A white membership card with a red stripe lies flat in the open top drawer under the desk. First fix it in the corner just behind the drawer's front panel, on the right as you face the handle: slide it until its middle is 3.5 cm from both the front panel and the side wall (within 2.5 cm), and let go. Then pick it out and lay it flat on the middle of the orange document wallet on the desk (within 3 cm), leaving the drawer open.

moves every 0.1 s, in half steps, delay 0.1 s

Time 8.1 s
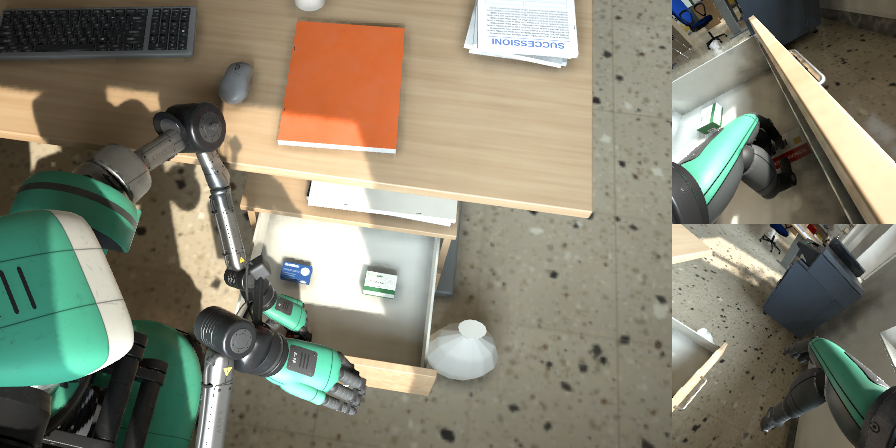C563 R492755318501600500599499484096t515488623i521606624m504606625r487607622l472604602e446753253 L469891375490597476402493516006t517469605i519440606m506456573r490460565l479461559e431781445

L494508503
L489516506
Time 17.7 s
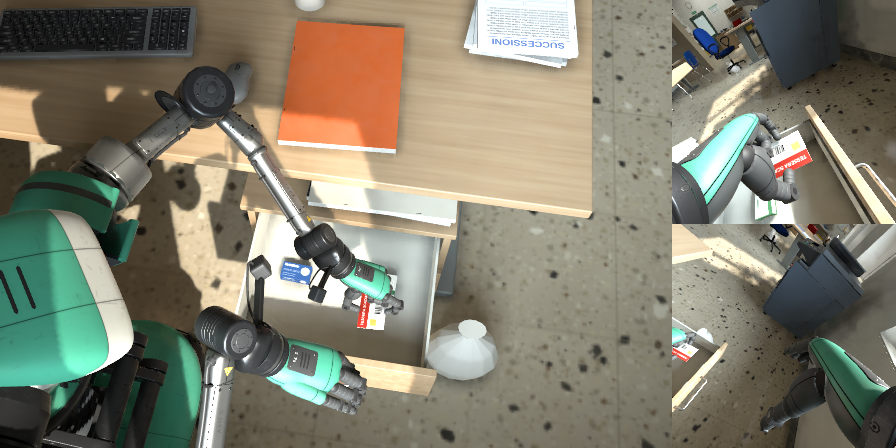C563 R492755318501600500599499484096t515488623i521606624m504606625r487607622l472604602e446753253 L514840376505597474401509514031t516484608i516421608m506456564r490458558l478459552e434756449

L470402548499500496500
L472406554499500496500
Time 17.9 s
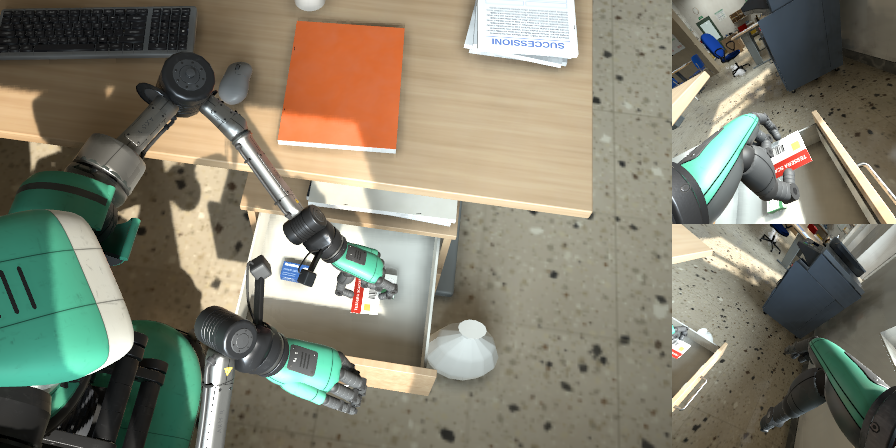C563 R492755318500600500599500484096t515488623i521606624m504606625r487607622l472604602e446753253 L512832379507596474401511513031t516484608i516421608m506456564r490458558l478459552e429755452

L470408559499498496500
L473410564497498496500
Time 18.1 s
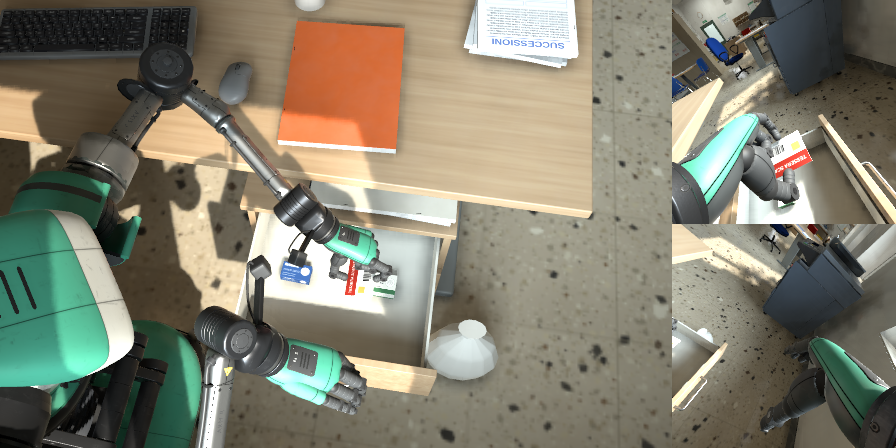C563 R492755318500600500599499484096t515488623i521606624m504606625r487607622l472604602e446753253 L508820386510596474402513512031t516484608i516421608m506456564r490458558l478459552e415756457

L475414570498498498500
L476420576500498498500
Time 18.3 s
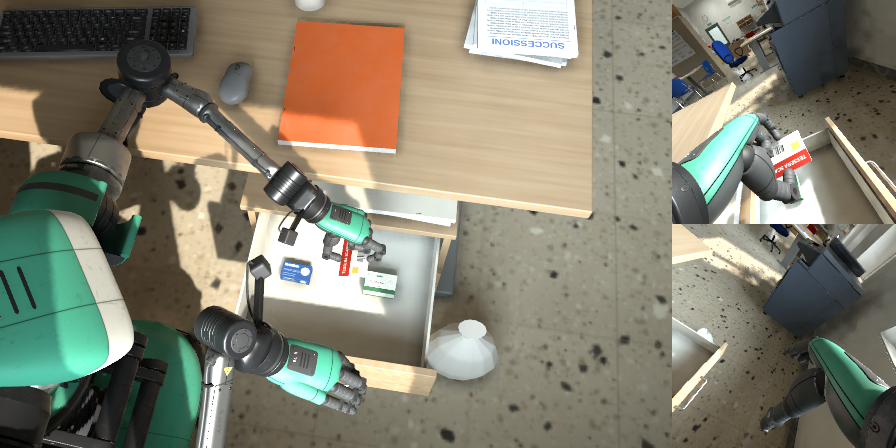C563 R492755318500600500599499484096t515488623i521606624m504606625r487607622l472604602e446753253 L506811393512596473402515511031t516484608i516421608m506456564r490458558l478459552e406759459

L478424579500498500500e432526505
L481428585500498500500e445528500
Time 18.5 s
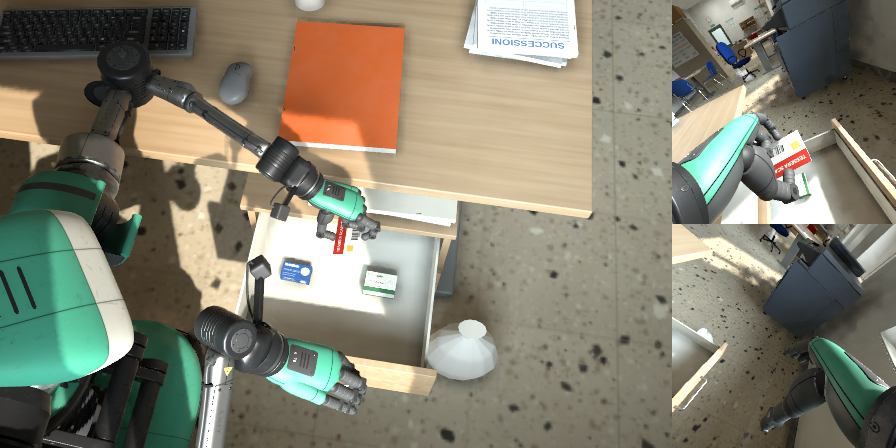C563 R492755318500600500599499484096t515488623i521606624m504606625r487607622l472604602e446753253 L503803401513596474402516510031t516484608i516421608m506456564r490458558l478459552e398761460

L484430588498498500500e455522498
L485438594500496502500e467520496
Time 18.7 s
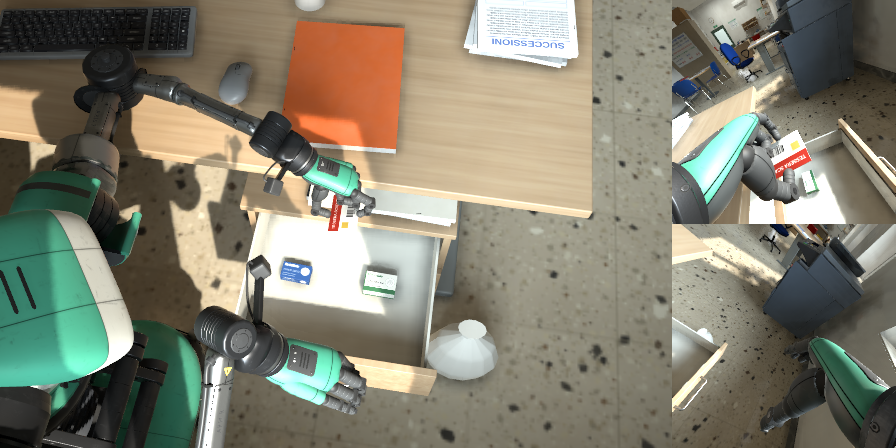C563 R492755318501600500599499484096t515488623i521606624m504606625r487607622l472604602e446753253 L502795409514596474402516509031t516484608i516421608m506456564r490458558l478459552e393764460

L486442598501496504500
L489448602
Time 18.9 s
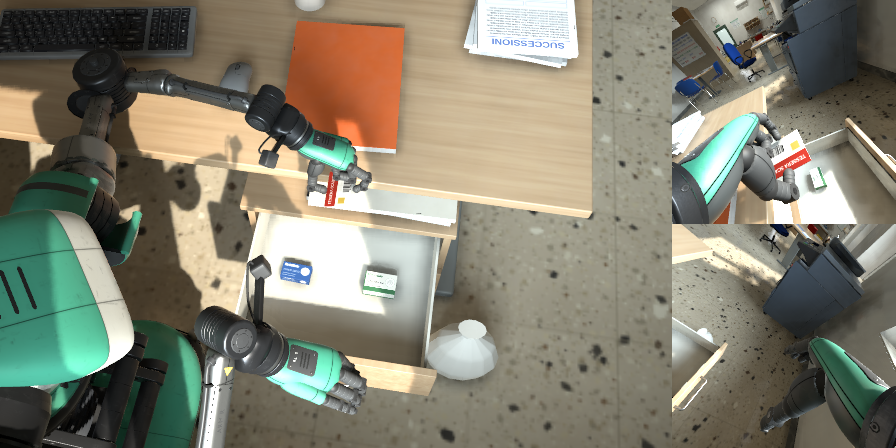C563 R492755318500600500599500484096t515488623i521606624m504606625r487607622l472604602e446752253 L501790417514596474402516508031t516484608i516421608m506456564r490458558l478459552e392765459

L491458605499498504500
L496462607499496506500
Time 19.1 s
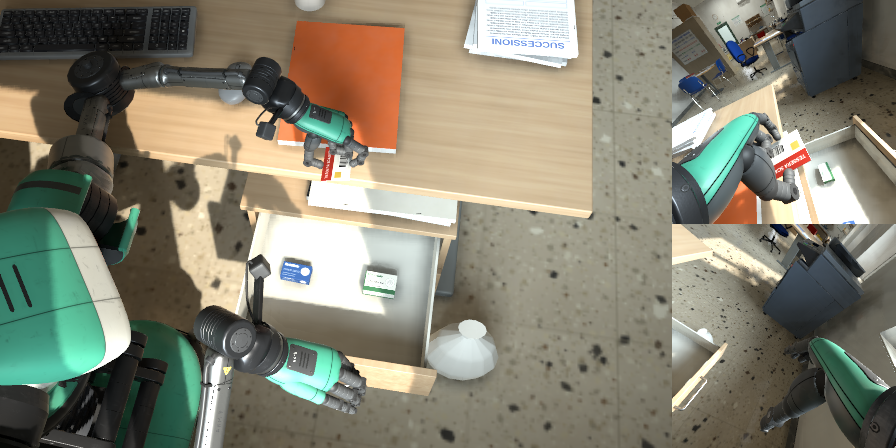C563 R492755318501600500599499484096t515488623i521606624m504606625r487607622l472604602e445752253 L499784430513596474401515507031t516484608i516421608m506456564r490458558l478459552e390766459

L496468607e513498502
L498476608501498506500e521496502
